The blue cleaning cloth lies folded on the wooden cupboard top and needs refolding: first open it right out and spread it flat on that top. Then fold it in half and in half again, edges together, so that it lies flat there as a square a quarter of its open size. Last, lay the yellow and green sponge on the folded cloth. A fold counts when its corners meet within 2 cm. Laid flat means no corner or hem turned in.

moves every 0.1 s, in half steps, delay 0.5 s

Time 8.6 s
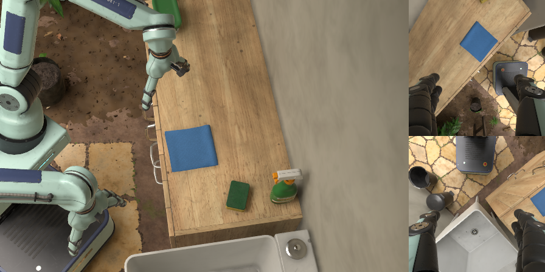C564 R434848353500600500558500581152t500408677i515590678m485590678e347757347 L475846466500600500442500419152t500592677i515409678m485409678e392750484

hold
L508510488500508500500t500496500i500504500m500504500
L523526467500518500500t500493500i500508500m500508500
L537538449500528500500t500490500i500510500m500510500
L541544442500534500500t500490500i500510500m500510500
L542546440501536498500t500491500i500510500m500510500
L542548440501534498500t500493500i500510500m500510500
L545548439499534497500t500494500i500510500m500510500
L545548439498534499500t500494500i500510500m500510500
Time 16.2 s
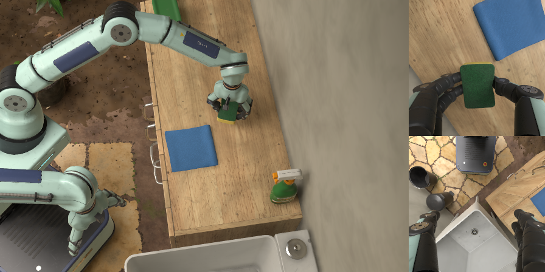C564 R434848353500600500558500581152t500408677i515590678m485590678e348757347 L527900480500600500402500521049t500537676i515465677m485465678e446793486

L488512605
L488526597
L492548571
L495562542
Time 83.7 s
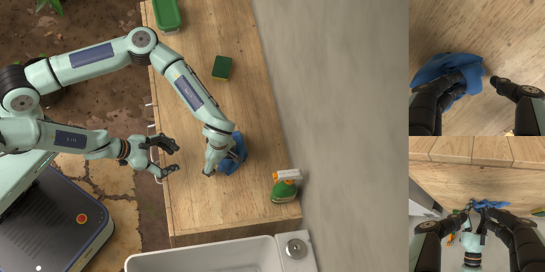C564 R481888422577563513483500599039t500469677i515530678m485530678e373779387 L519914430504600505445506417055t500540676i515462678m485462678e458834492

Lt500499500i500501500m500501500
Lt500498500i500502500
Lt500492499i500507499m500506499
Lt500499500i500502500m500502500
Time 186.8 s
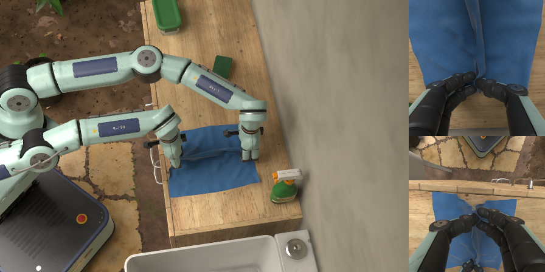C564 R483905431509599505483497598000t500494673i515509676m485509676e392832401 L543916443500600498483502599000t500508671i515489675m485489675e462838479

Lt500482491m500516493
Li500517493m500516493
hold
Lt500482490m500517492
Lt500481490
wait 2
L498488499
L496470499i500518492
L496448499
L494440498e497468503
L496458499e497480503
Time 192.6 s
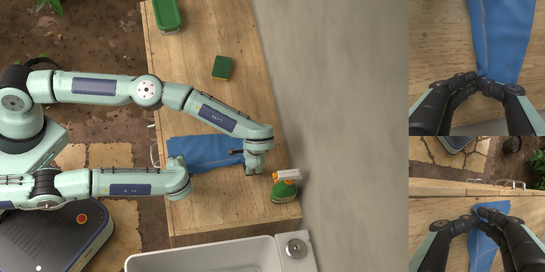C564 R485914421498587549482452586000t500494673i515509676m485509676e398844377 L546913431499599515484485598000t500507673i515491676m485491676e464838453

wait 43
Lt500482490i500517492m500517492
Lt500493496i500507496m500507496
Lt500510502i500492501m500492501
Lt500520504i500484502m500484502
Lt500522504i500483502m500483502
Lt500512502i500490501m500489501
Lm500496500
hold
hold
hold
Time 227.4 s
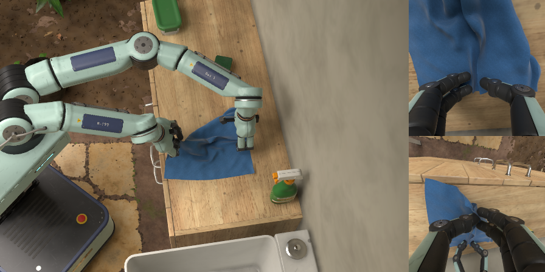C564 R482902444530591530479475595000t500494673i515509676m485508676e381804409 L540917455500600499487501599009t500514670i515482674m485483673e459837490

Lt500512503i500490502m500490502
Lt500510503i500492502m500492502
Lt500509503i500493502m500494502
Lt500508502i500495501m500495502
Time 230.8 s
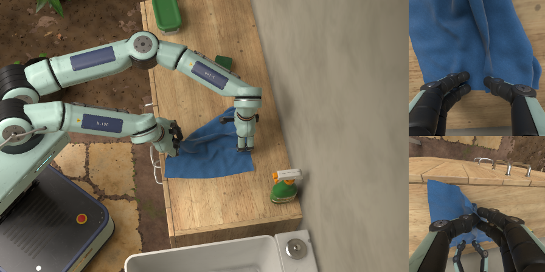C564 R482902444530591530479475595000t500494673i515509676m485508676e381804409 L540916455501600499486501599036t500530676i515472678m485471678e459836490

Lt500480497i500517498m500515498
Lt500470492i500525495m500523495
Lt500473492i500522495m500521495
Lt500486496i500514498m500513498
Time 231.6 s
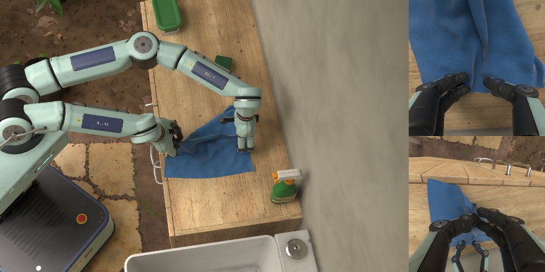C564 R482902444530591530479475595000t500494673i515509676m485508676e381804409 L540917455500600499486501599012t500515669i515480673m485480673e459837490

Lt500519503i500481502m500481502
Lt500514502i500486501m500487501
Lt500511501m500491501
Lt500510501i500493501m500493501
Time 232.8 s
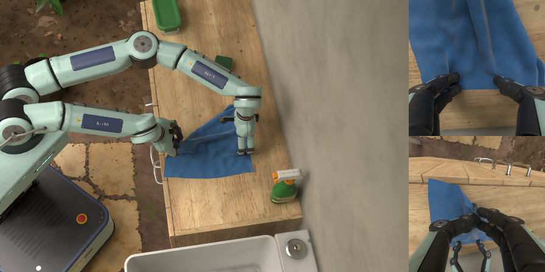C564 R482902444530591530479475595000t500494673i515509676m485508676e381804409 L540916455501600499486501599073t500549676i515453678m485454678e458836491

Lt500513500i500490500m500488500
Lt500512500i500493500m500490500
Lt500515500i500489500m500489500
Lt500516500i500488500m500489500
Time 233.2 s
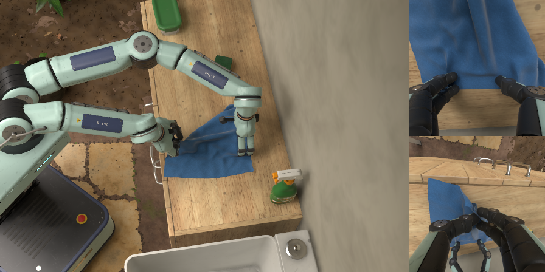C564 R482902444530591530479475595000t500494673i515509676m485508676e381804409 L540916455501600499486501599079t500551676i515449677m485449677e458836491

Lt500517500i500487500
Lt500516499
Lt500519498i500488499m500488499
Lt500519498i500496500m500486499
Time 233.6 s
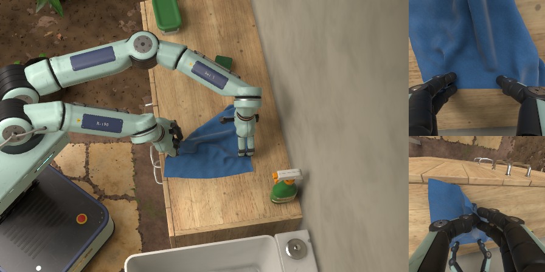C564 R482902444530591530479475595000t500494673i515509676m485508676e381804409 L540916455501600499486501599085t500553676i515447678m485445678e459836490

Lt500519498i500502500m500484499
Lt500519498i500505501m500482499
Lt500522497i500502500m500478498
Lt500522497m500477498
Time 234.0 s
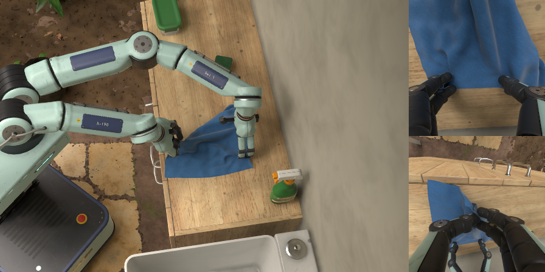C564 R482902444530591530479475595000t500494673i515509676m485508676e381804409 L540916454501600499486501599098t500559677i515435678m485443678e458836491

Lt500522497m500475498
Lt500523496m500473497
Lm500472497
Lt500523496m500470496
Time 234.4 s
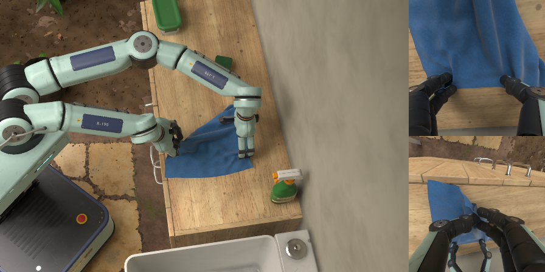C564 R482902444530591530479475595000t500494673i515509676m485508676e381804409 L540916454501600499486501599099t500562677i515437678m485444678e458836491

Lm500469496
Lt500515496m500475495
Lt500487502i500504501m500501500
L498504499t500472504i500510501m500520504
L498490499t500464502i500518501m500530505
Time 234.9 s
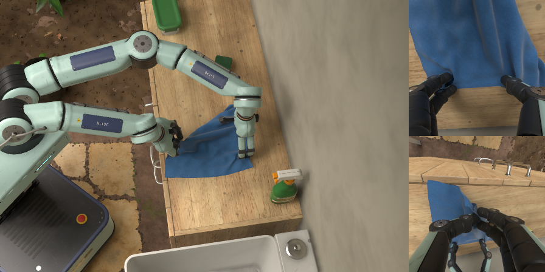C564 R482902444530591530479475595000t500494673i515509676m485508676e381804409 L540916455501600499486502599111t500570677i515436678m485436678e458836491

L499472497t500460499i500525500m500533503
R500500500 L497456501t500472497i500519499m500524501e499478502
L494448511502498501500t500482497i500514498m500517499e493474508
L490456526t500487496i500513497m500514497
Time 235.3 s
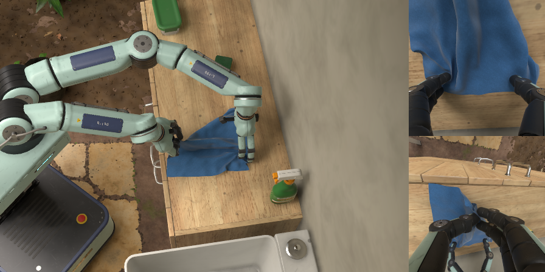C564 R482902444530591530479475595000t500494673i515509676m485508676e381804409 L540916455501600498486502599120t500573676i515437678m485422676e458837491

L486468538t500508502i500499501m500505499
L485480541t500516503i500492502m500497500
L490490524t500518503i500487502m500492501
hold
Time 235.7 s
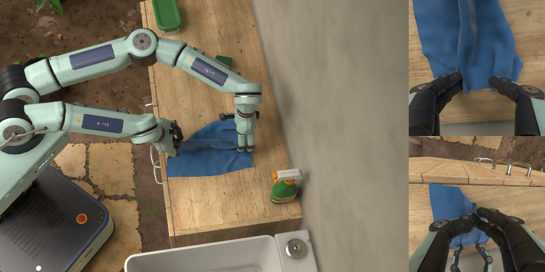C564 R482902444530591530479475595000t500494673i515509676m485508676e381804409 L539908456501600500486500599051t500532674i515462677m485456679e458832492

R501500498
L498498506
L487488536500498500500
L475480566
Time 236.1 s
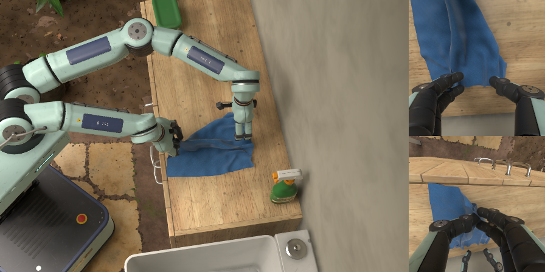C564 R482902445530591530479475595000t500494673i515509676m485508676e381804409 L537903463501600500485500599062t500543676i515459678m485458678e455828498

L474480569500498500500
L479484552
L490492526
hold
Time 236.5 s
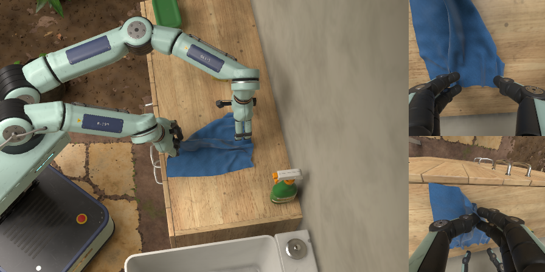C564 R483902444530591530479475595000t500494673i515509676m485508676e381804409 L536903466500600500485500599070t500547676i515454678m485455678e454827500

L498500499
hold
hold
hold
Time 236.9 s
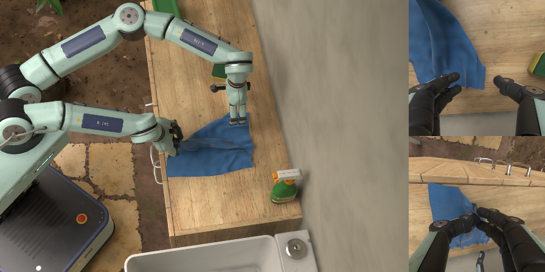C564 R482902444530591530479475595000t500494673i515509676m485508676e381804409 L532899477501600500484500599070t500547676i515454678m485455678e448823508

L510504474t500502500i500498500m500498500e514514481
L519508447t500505500i500495500m500495500
L522510431t500508500i500492500m500491500
L523508434500502500500t500507500i500493500
L523510434
L523512434498502499500
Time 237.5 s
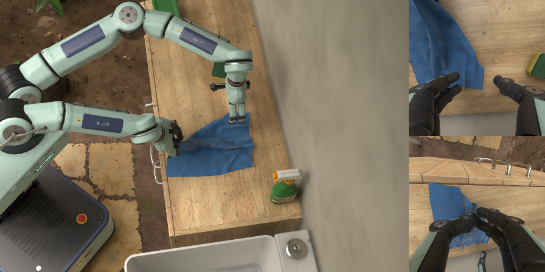C564 R482902444530591530479475595000t500494673i515509676m485508676e381804409 L532899477500600500484500599070t500547676i515454678m485455678e449824507

L523516434498502499500e523522446
L519522439e523530448
L514540456
L507556477
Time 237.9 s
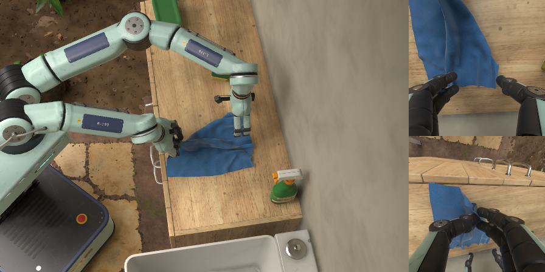C564 R482902444530591530479475595000t500494673i515509676m485508676e381804409 L536901463500600500485500599085t500555676i515447678m485447678e455827496

L502556492
L501542498
L500522500
L500508500
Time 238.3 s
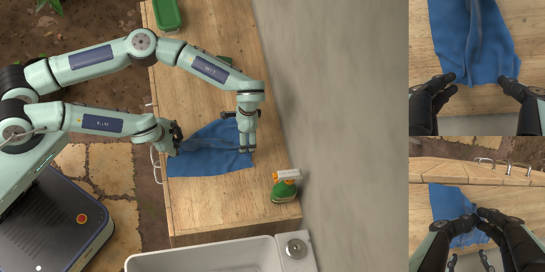C564 R482902444530591530479475595000t500494673i515509676m485508676e381804409 L541906450499600499486501599087t500556676i515446678m485446678e460832485

R500500500 L500506500
Lt500501500i500498500m500498500
Lt500503500i500496500m500496500
L501506498t500502501i500497500m500497500
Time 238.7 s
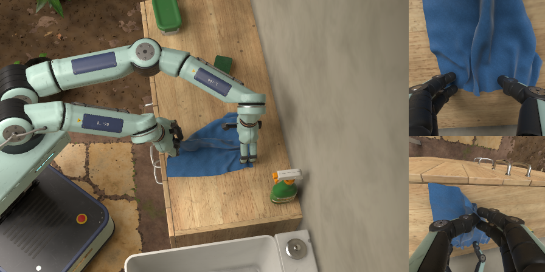C564 R482902444530591530479475595000t500494673i515509676m485508676e381804409 L542916448500600499486501599087t500556676i515446678m485446678e461837484

L499504496t500505500i500494500m500494500
L499504496t500502500i500497500m500496500
R500500500 L499504496t500505500i500494500m500493500
Lt500503500i500496500m500496500
L499504496t500507500i500493500m500493500
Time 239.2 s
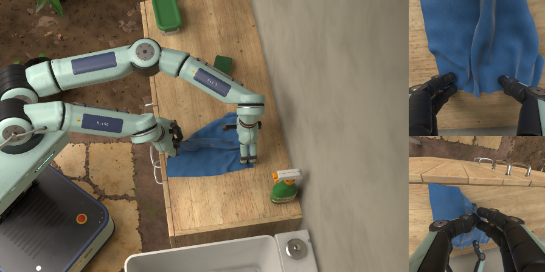C564 R482902444530591530479475595000t500494673i515509676m485508676e381804409 L542916448500600498486502599091t500558676i515444678m485444678e461837484

Lt500504500i500496500m500496500
L499504497t500507500i500494500m500493500
L499504497t500504500i500496500m500496500
L499504496t500507500i500494500m500494500
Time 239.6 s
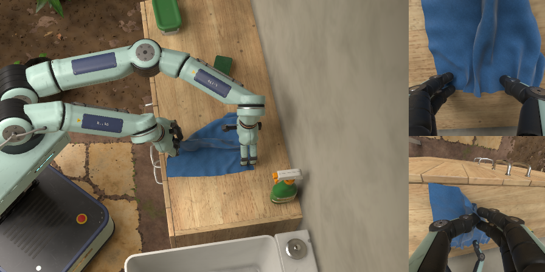C564 R482902445530591530479475595000t500494673i515509676m485508676e381804409 L542916447500600499486501599100t500562677i515439678m485438678e461837483

hold
L499504496t500508499i500494499m500494500
Lt500510499i500491499m500492500
Lt500509499i500492499m500492500
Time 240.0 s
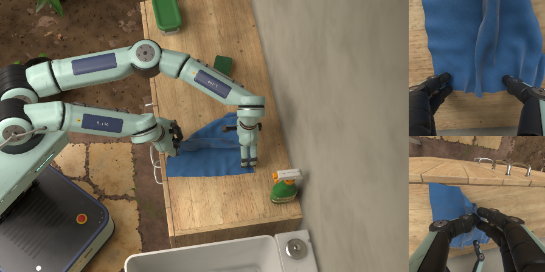C564 R482902445530591530479475595000t500494673i515509676m485508676e381804409 L542916446500600499486501599112t500568677i515433678m485432678e461837483

Lt500506499i500499500m500495499
Li500503500
Lt500497501i500502501m500498500
Lt500490502i500504501m500504501
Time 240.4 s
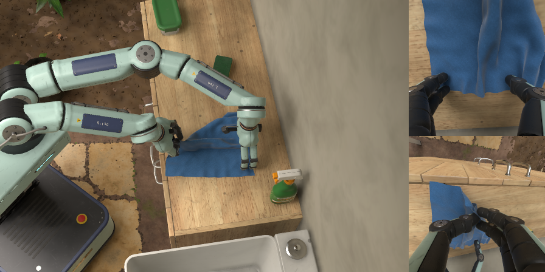C564 R482902445530591530479475595000t500494673i515509676m485508676e381804409 L542916446500600499486501599128t500576676i515426678m485425678e461837482

Lt500488503i500505502m500506502
L499504496500502500500t500492501i500503501m500505501
Lt500501500i500497500m500499500
L498506493t500507500i500494500m500497500
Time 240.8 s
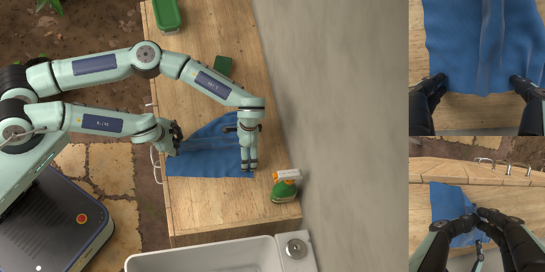C564 R482902445530591530479475595000t500494673i515509676m485508676e381804409 L542916446500600499486501599136t500581675i515424677m485420677e461837482

hold
L499506496t500509499i500493499m500494499
Lt500504499i500497499m500498499
L499504496t500506499i500494499m500495499
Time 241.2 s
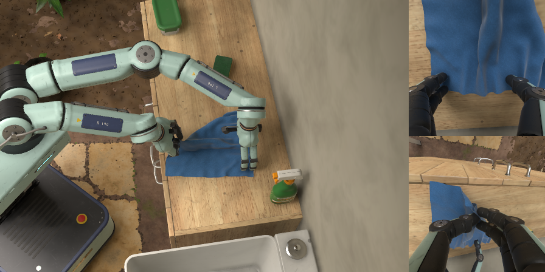C564 R482902445530591530479475595000t500494673i515509676m485508676e381804409 L542916446500600499486501599125t500574677i515426679m485424679e461837482

Lt500503500i500498500m500498500
L499504497t500505500i500495500m500495500
L501504498t500502500i500500501m500498500
L501504496t500504500i500497500m500495500
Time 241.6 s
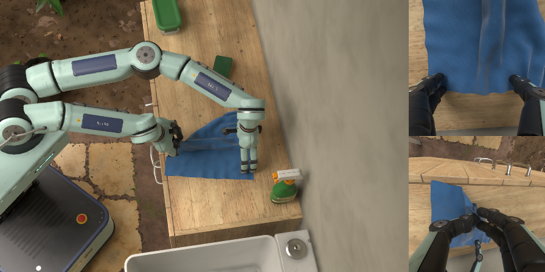C564 R482902444530591530479475595000t500494673i515509676m485508676e381804409 L542916444500600499486501599141t500583676i515419678m485419678e461837481

Lt500506500i500494500m500492500
Li500493500m500492500
L498498499t500501501
L497482501t500498501m500501500
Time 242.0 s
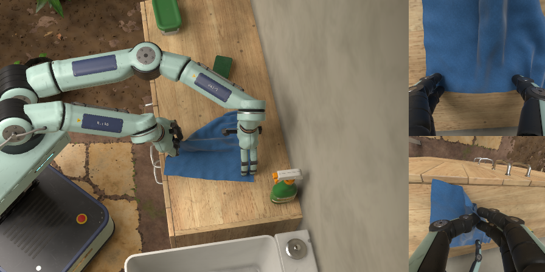C564 R482902445530591530479475595000t500494673i515509676m485508676e381804409 L542916444500600499486501599151t500588676i515414678m485414678e461837481

L499462502t500496501i500503500m500505501e499482504
L499446504t500494500i500508500m500509500e499476504
L497446510t500492500i500510500m500510500
L493454523500498500500t500490500i500510500m500510500
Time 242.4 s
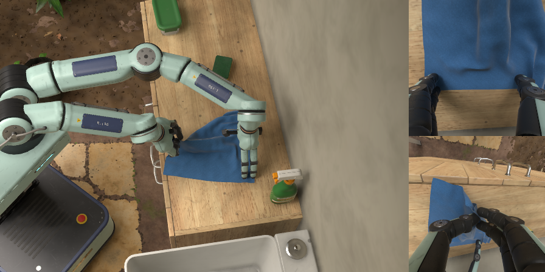C564 R482902445530591530479475595000t500494673i515509676m485508676e381804409 L542916443500600500486500599152t500594676i515407678m485405677e462837480

L488464538t500490500i500510500m500510500
L485476548t500492500i500510500m500510500
L486486552t500494500i500511500m500510500
L486490552502498501500t500495500i500511500m500510500
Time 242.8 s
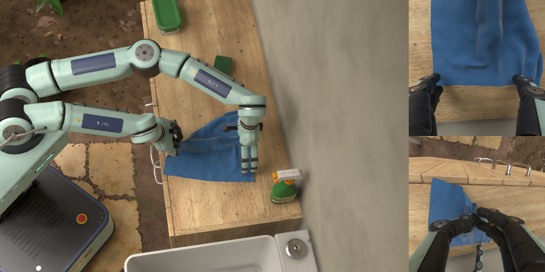C564 R482902445530591530479475595000t500494673i515509676m485508676e381804409 L542907444500600499486501599148t500586677i515415678m485416678e461832482

L483490553t500494500i500511500m500511500e485492541
L483490553t500493500i500511500m500511500
L483492553t500492500i500504500m500509500
L486490552t500492500i500504500m500504500
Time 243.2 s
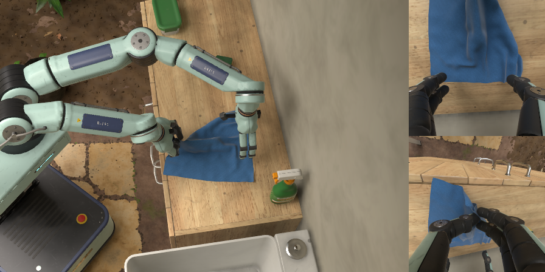C564 R482902445530591530479475595000t500494673i515509676m485508676e381804409 L539901454500600499486501599123t500575677i515429678m485429678e458827490

L486492544499498502500t500492500i500504500m500503500
L492494527t500498500i500505500m500505500
L497498510t500485499i500515499m500516499
Lt500500499i500501500m500500499
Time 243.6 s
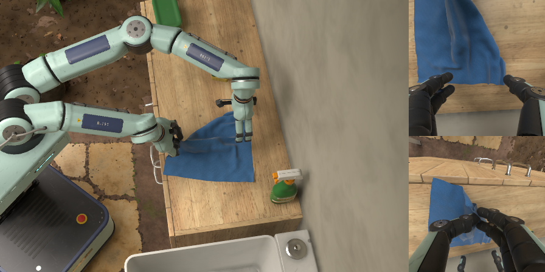C564 R482902445530591530479475595000t500494673i515509676m485508676e381804409 L536899465500600500485500599103t500566677i515441678m485442678e454825499

Lt500500499i500497500m500495500
Lt500501500i500496500m500495500
L500502500t500498500i500503500m500504500
L504508508t500495500i500508500m500509500
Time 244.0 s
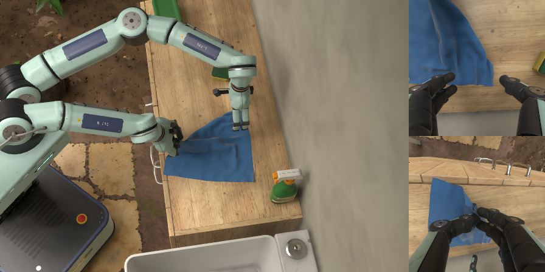C564 R482902445530591530479475595000t500494673i515509676m485508676e381804409 L534898471500600500484500599086t500558677i515448678m485449678e451823503

L508516515t500492500i500510500m500511500
L509520518503500499500t500490500i500511500m500511500
L509520518t500489500i500511500m500511500
L509520518t500489500i500511500m500511500
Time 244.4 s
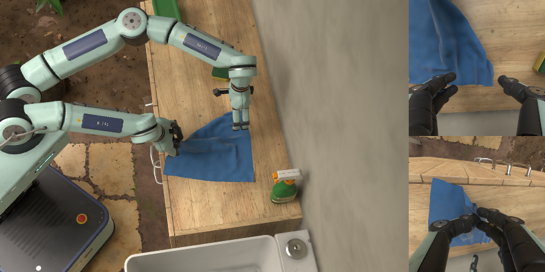C564 R482902445530591530479475595000t500494673i515509676m485508676e381804409 L534898471500600500484500599086t500556677i515447678m485447678e451823503

L510522520t500489500i500505500m500505500
L510522520502500501500t500494500i500506500m500505500e503520497
L507522517t500495500e505522497
L507524513t500497499i500503499
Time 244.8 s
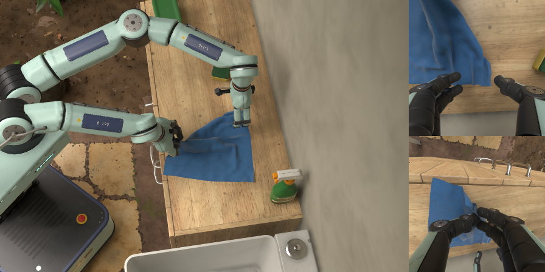C564 R482902445530591530479475595000t500494673i515509676m485508676e381804409 L536902475500600501484499599062t500545677i515460678m485461678e452826503

L505526510t500489497i500508498m500507498
L504526508t500498500i500501500m500501500
L503528505t500496500i500504500m500504500
L501528503t500503502i500497501m500498501
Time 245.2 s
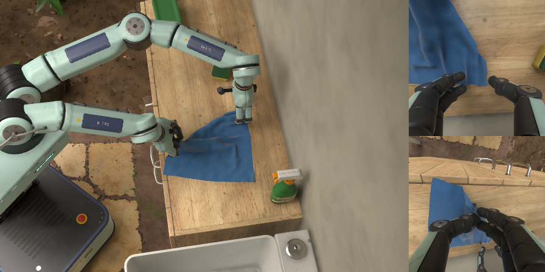C564 R482902445530591530479475595000t500494673i515509676m485508676e381804409 L538907479499600501484499599045t500535677i515468678m485468678e453830502

L499524502
L499514502
L500506500t500499500i500501500m500501500
L501504496t500496499i500502500
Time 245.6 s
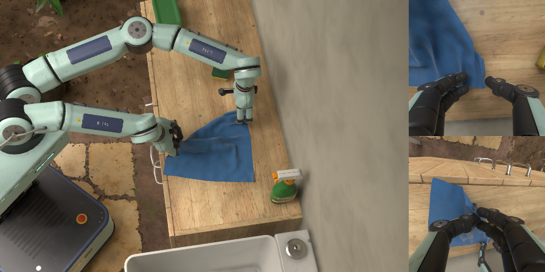C564 R482902445530591530479475595000t500494673i515509676m485508676e381804409 L539913480499600501484498599035t500530676i515472678m485471677e454833501

L502504494t500498499i500501500
L500504494t500497500i500503501m500503501
L500504494t500494498i500504499m500504499
L500504494t500482494i500512497m500512497
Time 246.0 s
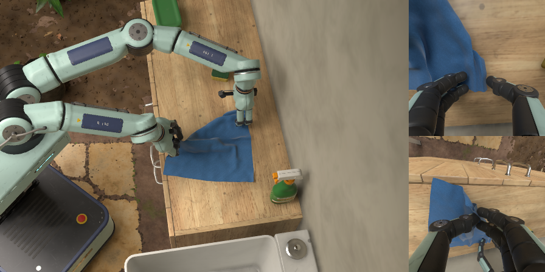C564 R482902445530591530479475595000t500494673i515509676m485508676e381804409 L539916481500600501484499599038t500531677i515470678m485471678e454835501

L500504494t500473489i500520493m500520493
L500502494t500476489i500519493m500519493
L500500492t500484493i500515495m500515495
L502500492t500489496
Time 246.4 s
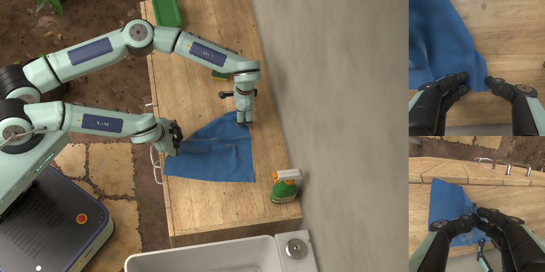C564 R482902445530591530479475595000t500494673i515509676m485508676e381804409 L539916480500600501484499599029t500526676i515475677m485475677e454835501

L502500492t500488496i500511497m500512497
L500500494t500487495i500513496m500513496
L500500492t500486494i500514495m500514495
L500500492t500484493i500515494m500515494
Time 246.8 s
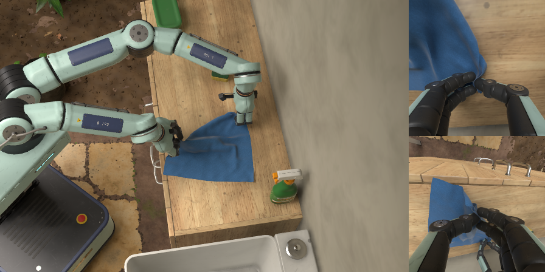C564 R482902445530591530479475595000t500494673i515509676m485508676e381804409 L539916478500600502484498599000t500506669i515489673m485489673e454835500

L500500492t500484492m500516494
Lt500483491i500516493m500516493
L501502498i500517493m500517493
hold
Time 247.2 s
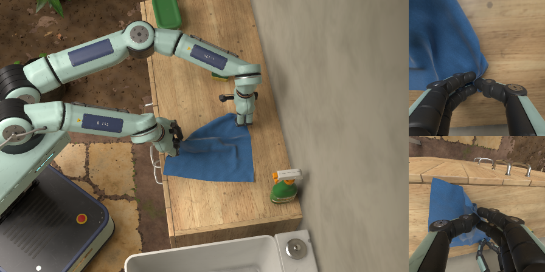C564 R482902445530591530479475595000t500494673i515509676m485508676e381804409 L540916477500600502484498599000t500506671i515490675m485489675e455835499

Lt500482491
Lm500517492
Li500517492
hold
hold
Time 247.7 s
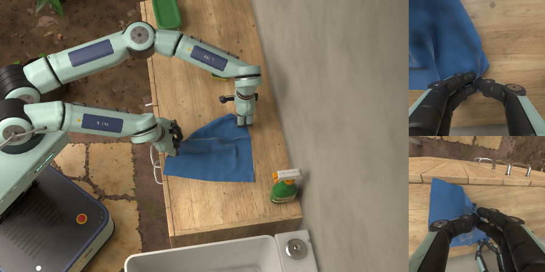C564 R482902445530591530479475595000t500494673i515509676m485508676e381804409 L540916476500600502484498599000t500506672i515490676m485490676e455835499

L498480493t500481490m500518492
L495460488e497482503
L496450486i500518492
L495456490
L498474493
L499492497i500519491m500519491
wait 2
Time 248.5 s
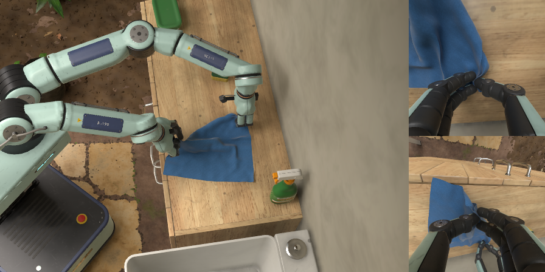C564 R482902444530591530479475595000t500494673i515509676m485508676e381804409 L539911474500600501484498599000t500506672i515489676m485490676e455832499

R498490506 L499480502498500499500
R496480513502500501500 L499458504496500499500
R493470521 L496434507492500498500
R492464525502500501500 L494422506490500497500e483466520
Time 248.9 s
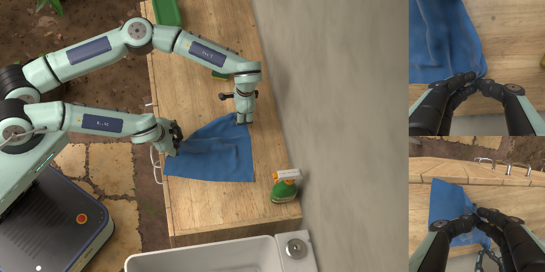C564 R482902445530591530479475595000t500494673i515509676m485508676e381804409 L539906473500600502484498599000t500506673i515490676m485490676e455830499

R493460529502500501500 L495412509489500496500
R492458531504498501500 L495408509489500496500
R490456532 L495406509489500496500
R489456534504500501500 L494406511489500496500
